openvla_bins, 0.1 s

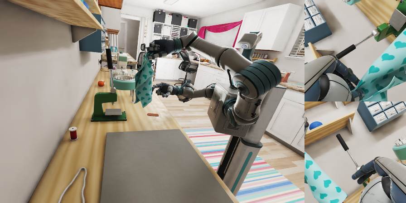R 35 -53 767, -58 44 -69, -79 -52 33, 60, tips 15 10 122, 24 86 123, 6 85 123, -8 31 78, -18 32 71. L -19 -192 597, -64 49 -59, 74 21 -64, 0, tips 17 -43 122, 24 -60 122, 6 -54 124, -8 -29 64, -17 -31 56. Camera 431, 11 -92 -37

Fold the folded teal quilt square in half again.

128 128 128 128 128 128 166 128 128 128 128 128 128 128 128 128 128 128 128 128 128 128 128 128 128 128 128 128 1 128 128 128 128 128 128 128 128 128 128 128 128 128 128 128
